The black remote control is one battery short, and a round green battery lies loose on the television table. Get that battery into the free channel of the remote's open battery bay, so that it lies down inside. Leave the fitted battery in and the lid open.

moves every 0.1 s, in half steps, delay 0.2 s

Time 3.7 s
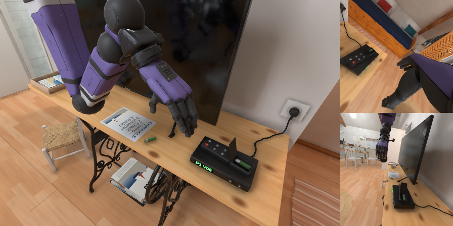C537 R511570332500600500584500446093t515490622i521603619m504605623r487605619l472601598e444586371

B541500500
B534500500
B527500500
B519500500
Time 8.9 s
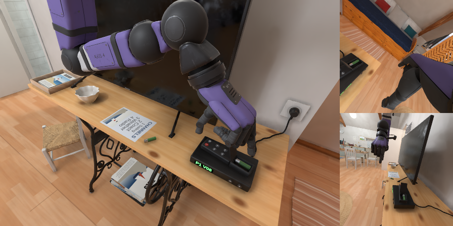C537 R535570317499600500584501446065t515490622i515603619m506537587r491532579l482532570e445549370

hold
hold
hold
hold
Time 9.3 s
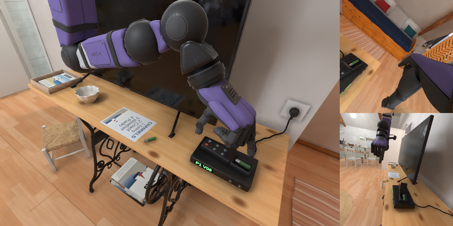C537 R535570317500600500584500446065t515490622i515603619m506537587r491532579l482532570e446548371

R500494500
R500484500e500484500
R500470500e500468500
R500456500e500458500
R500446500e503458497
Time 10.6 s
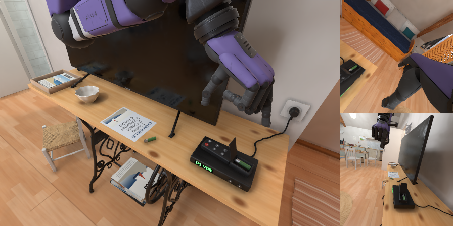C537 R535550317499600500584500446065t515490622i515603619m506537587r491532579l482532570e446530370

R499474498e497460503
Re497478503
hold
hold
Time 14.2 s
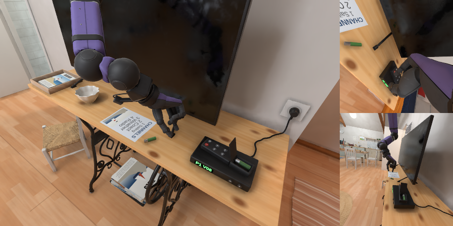C537 R510600356540584463552512584008t515528622i515567623m506536587r491532578l482532570e444512401

R472544526499464503500
R470542529501464504500
R470540522501462504500
R471536524505462502500
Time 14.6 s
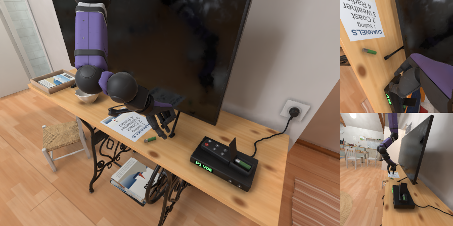C537 R504610363547584474528514595008t515528622i515567623m506536587r491532578l482532570e449514398

R472532522507464502500
R471530520507464502500
R469528521509464501500
R470524516510464498500
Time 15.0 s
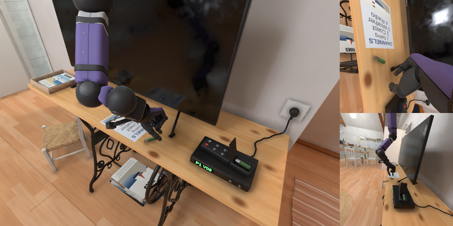C537 R499617368551585490501511599008t515528622i515567623m506536587r491532578l482532570e452517390

R471518514512464497500
R472514511513466499500
R477510507511470500500
R481506505511474500500
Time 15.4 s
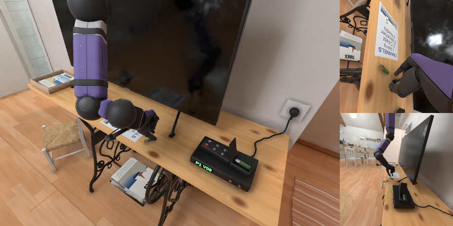C537 R493622373553584510475504597008t515528622i515567623m506536587r491532578l482532570e454519380

R484504504510478498500
R487504501508484499500
R492502501506488500500
hold
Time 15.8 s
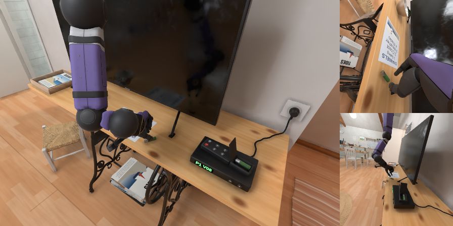C537 R489623374551582525458498591008t515528622i515567623m506536587r491532578l482532570e454521369

R497500499
hold
R500500500500498500500
hold
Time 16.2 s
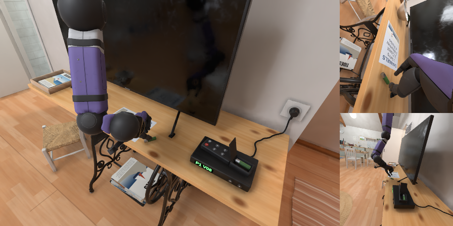C537 R488623375550582529455496589008t515528622i515567623m506536587r491532578l482532570e455521366

R500500500500500500500
hold
R500500500
R500502500
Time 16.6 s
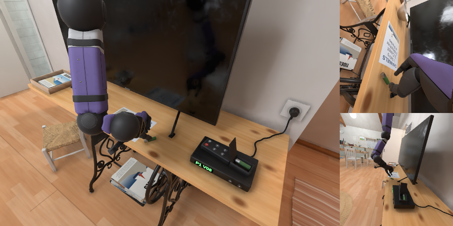C537 R488623375549582529454496589008t515528622i515567623m506536587r491532578l482532570e455521365

R502514506
R502526510
R500530506
R500528500
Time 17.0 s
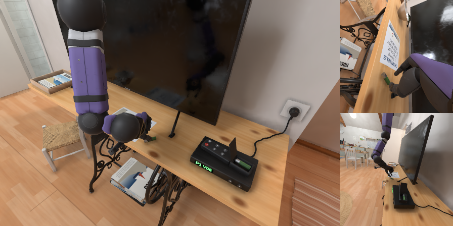C537 R488625375550582529454496589008t515528622i515567623m506536587r491532578l482532570e455521365

R501524497
R500520500
R500516500
R500510500
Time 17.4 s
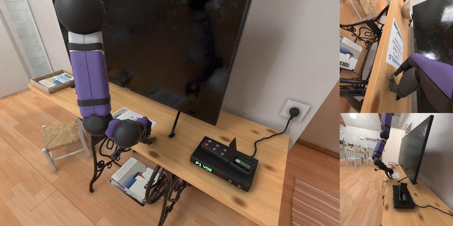C537 R488631376550582529454496589008t515528622i515567623m506536587r491532578l482532570e456521362

hold
Rt502499500
hold
R501502502500500500500t503499500
hold
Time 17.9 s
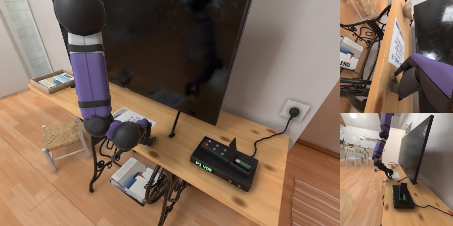C537 R488632376550582529454497589007t513529621i515567623m506536587r491532578l482532570e456521360

Rt504499501
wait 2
Rt505499501
Rt503504500i501495499
Rt502504500
Rt502504500i500497499
Rt502504500i500502500
Rt502504500i499504501
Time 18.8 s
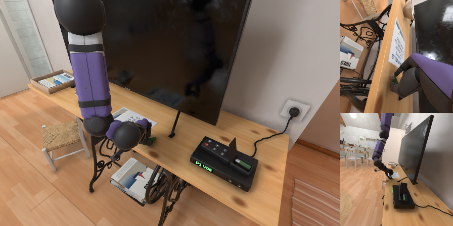C537 R488632375550582529454497589004t513530622i516563622m506536587r491532578l482532570e456521360

Rt502505500
R499502503t502505500i499506501
R499502503t503505500i500505500
Rt503505500
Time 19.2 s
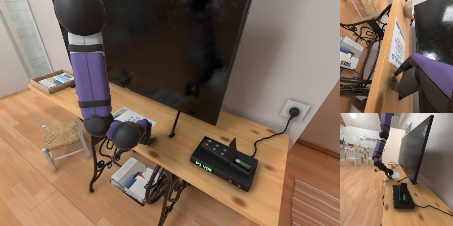C537 R488633375550582529454497589003t512533622i515566623m506536587r491532578l482532570e456521360

Rt503505500
Rt504506500
Rt504506500
Rt504506500
Rt504507499m500500499
Rt504506497i500493499
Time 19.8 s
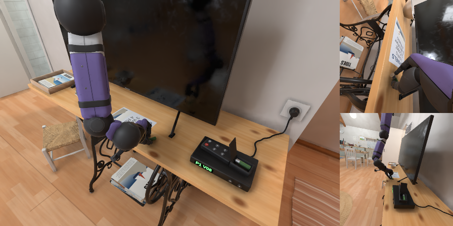C537 R488633375550582529454497589002t511537623i515571623m506536588r491532578l482532570e456521360

Rt505508497i501491499m500498496r500499496l501499497
Rt504507497m500498496l501499496
Rm500498496r500499496
Rt504510497i501493499m500498496r500499496l501499496
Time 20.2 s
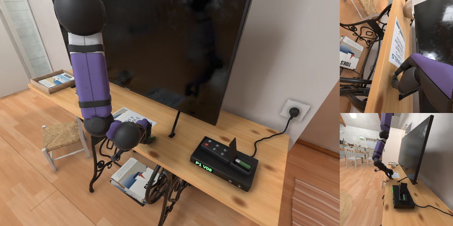C537 R488633376550582529454497589000t512539622i516565623m506537586r491531577l482532569e456521360

Rm500498496r500499496l502500496
Rt504511497m500498496r500499496l502500496
Ri501493499m500498496r500499496l501500496
Rm500498496r500499496l501500496
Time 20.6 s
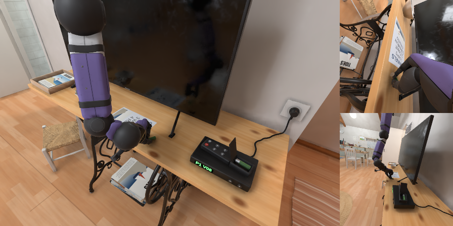C537 R488633376550582529454497589000t512539622i516563622m506536585r492530572l483531563e456521359

Rt505512496m500498496r500499496
Rm500498496r500499496l500500497
Rm500498496r500500496
R499498503
R499494503m501499496r500500497
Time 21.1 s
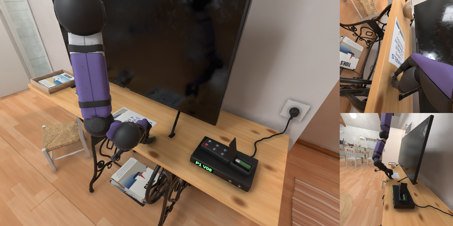C537 R488633376550582529454497589000t512539622i516563622m506536583r492528567l483531558e456521359

R501486502
R502480499t502509497i500496499m500499496r500501498l501500501
R500476500t501507498i500498500m500499496r500501500l501500503
R500476500m500498497r500501502l500500505
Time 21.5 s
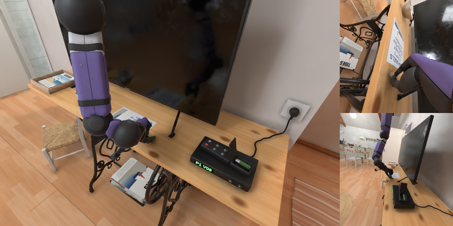C537 R488631376550582529454497589000t514540622i516563622m507535579r492528565l483531557e456521361

R498480501m500499499r499501503l500500505
R500486500i500496499m500499501r499500502l500500505
R500492500
hold
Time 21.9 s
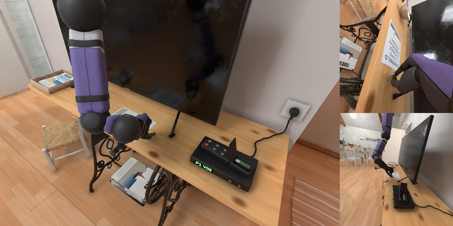C537 R488626376550582529454497589000t514540622i516564623m507534577r492530568l483531561e455521365

hold
Rt500506498r500501500
hold
hold
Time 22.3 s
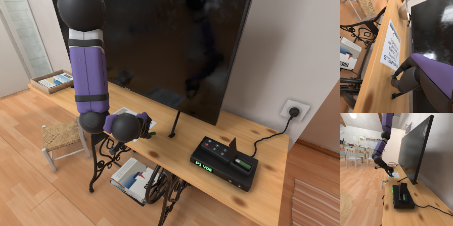C537 R488626376550582529454497589000t514540622i515565622m507534577r492529570l483531562e455521366

R510490492
R521480481
R534474472500504500500
R543474468501508502500t499507497i501495499r500499499
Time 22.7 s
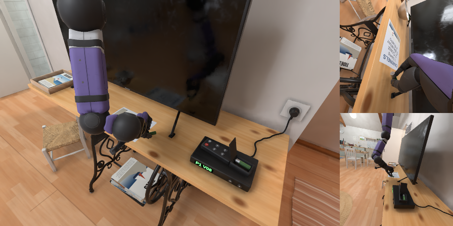C537 R489624375550582529454497589000t514540622i515564622m507534577r492530571l483531563e455521365

R556478463501514504500t499508497i501494499r500499498
R569482458501520504500t499509497i501493499m500499499r500499497l501500499
R579484454500526506500t499509497i501492499m500499497r500500496l501500498
R584484452500530506500t499510496i501491498m500499496r500499496l501500497
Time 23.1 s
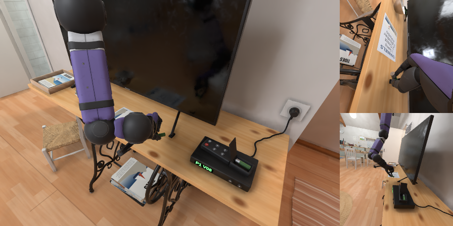C537 R499619367550583525461496592000t513540622i516564622m507534577r492530570l483531563e457521358

R587482449500532506500t500511496m500499496r500499496
R587482449500530506500t501511496m501499496r500500496l501500498
R587484449500530506500t502511496m501499496l501500498
R587484447500530506500
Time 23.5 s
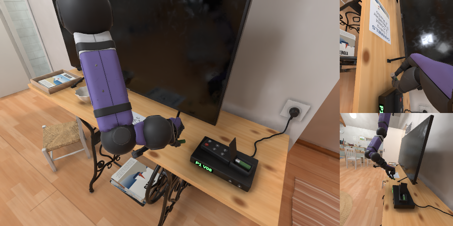C537 R517616357549586514482494598000t511540622i516563622m506534575r492529567l483530559e463519349

R587482449500532506500
R589482448500532506500m500499497r500500498
R587484449500530506500
R587484449500530506500
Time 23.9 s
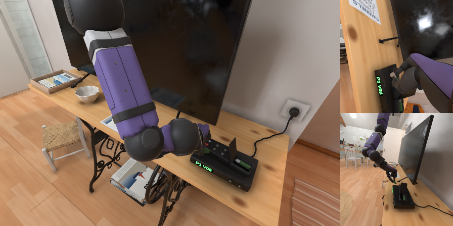C537 R536613346546589504504494600000t511541622i516564622m507534572r492529565l483530557e470517342

R586484458498532507500
R580486469499534509500
R568492486499536509500
R556494500500536506500
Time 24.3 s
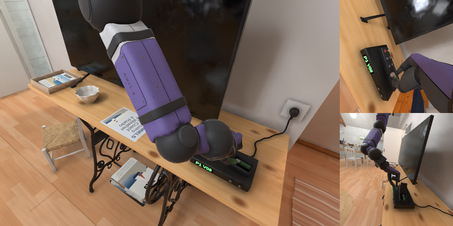C537 R554610336541591494527495596000t511541622i516564622m507533571r493529564l483530557e480513337

R538500520500532506500
R527502524500528506500
R521502526500524506500t503510497i501492499m500499499
R517500521500520504500t503509497i501493499m500499500r499500499
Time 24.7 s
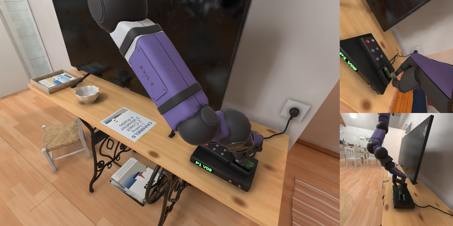C537 R564609336532593485550497587000t511541622i516564622m507533571r493529564l483530557e481514342

R513500516499516503500t503505498i501496499m500500502r499501500l501501503
R507502512499512503500m500500504r499501502l500501504
Rm500500505r499500503l500500505
R503500501t501507498r500500503
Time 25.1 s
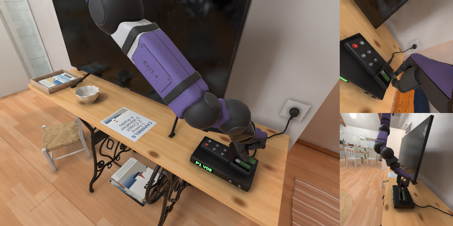C537 R567609340527594481561499579000t513540622i516564623m507533572r492529565l483531558e478517348

hold
Rm500501504l501501503
R500500500500502500500
hold
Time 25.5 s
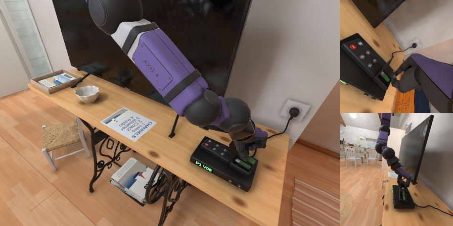C537 R568609341526595480562499578000t513540622i516564623m507533574r492530569l483530562e478517350

R500500500500500500500
R502500499
R501508502497506499500
R499518503494512500500
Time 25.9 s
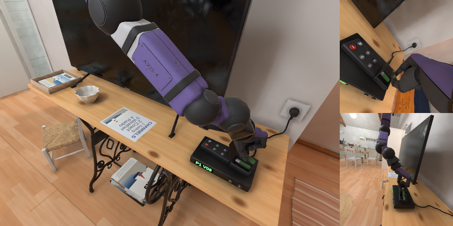C537 R568609341526595480563499578000t513540622i516564623m507534575r492530570l483531563e478517350

R495524504492514501500
R498522501491514499500
R498522501494512500500
R496522501496508500500
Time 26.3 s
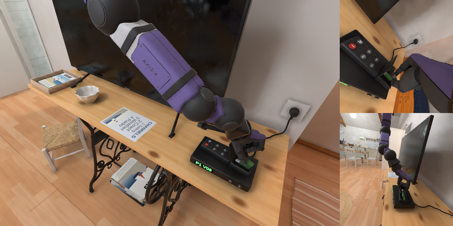C537 R567613341524594474569502572000t513540622i516564623m507534575r492530570l483531563e476518352

R501516497497504499500
R502514499
R504510499
R502508499
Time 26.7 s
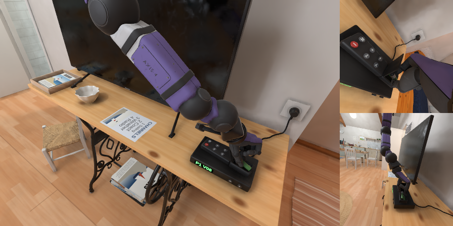C537 R567617341523593471573504569000t513540622i516564623m507534575r492530570l483531563e476518354

hold
R502502499
hold
hold
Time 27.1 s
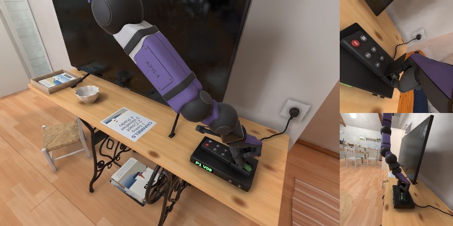C537 R567618340523593470572504569000t513540622i516564623m507534575r492530570l483531563e478517353

hold
hold
R499500498t501505498i500497499m500500502r499500500
Rt500502500i500499500m500500501r499500500l500500501
Rt500499500i500501500m500500501r500500499l500500499
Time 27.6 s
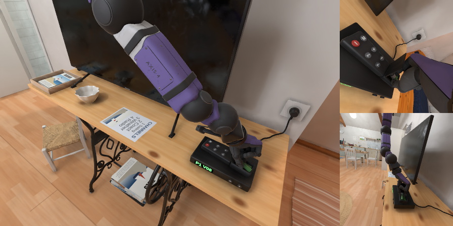C537 R567618340523593470572504569000t513540622i516564623m507534575r492530570l483531563e478517353

R502500499t500498500i500502500m500500501r501500499l501500500
Rt500497499i500504500m500500501l501500500
Rt500496499i500505500m500500501
Rt501489499i499506500m500501503r499501503l500500503
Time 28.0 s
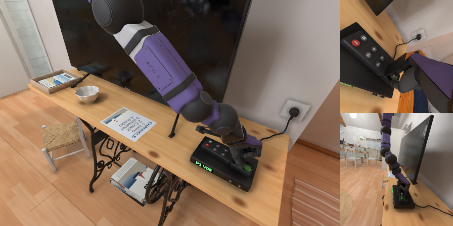C537 R567618340523593470572504569000t513538623i516565623m507534575r492530570l483531562e478517352

Ri499502500m499502507l500501506
Rt501493500i499499500m499502507r499501503
Rt501497500m500501503r499501503l500501505
Rm500501503r500500502l500501502
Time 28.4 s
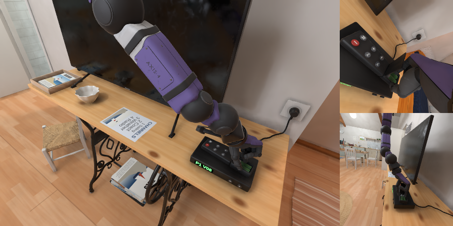C537 R568618340523593471572504569010t514528622i515571623m506535580r492531573l482531566e478517352

R500490500r500500502l500501502
R501478497m500500504l500501502
R502468495m500500503r500500501
R503462492t500496500i500503500
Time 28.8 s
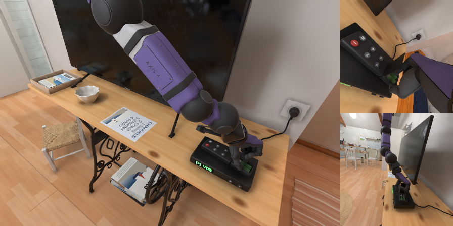C537 R567617340523593471572504569011t514527622i515569623m506536584r492531577l482532569e478517353

R502456484501496497500t500493500i500506500
R501450476500492496500
R499452470500490494500
R498458473500488494500
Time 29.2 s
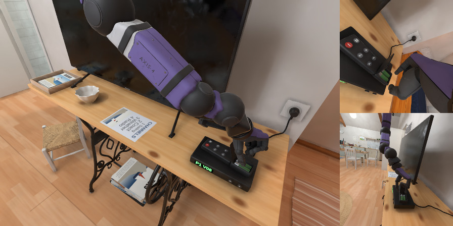C537 R568609338525593471571503570017t514522622i515573623m506536587r492532578l482533570e473519354

R499466475500490496500
R501472480501492497500
R500484489
hold
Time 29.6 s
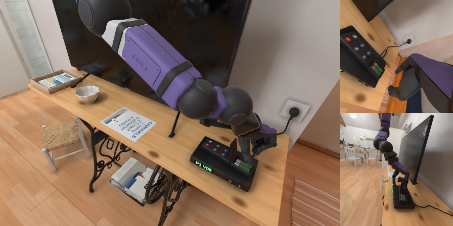C537 R568600332530591473566500575021t514520622i515574623m506536587r492532578l482533570e472519352

R500498500500500500500
hold
hold
hold
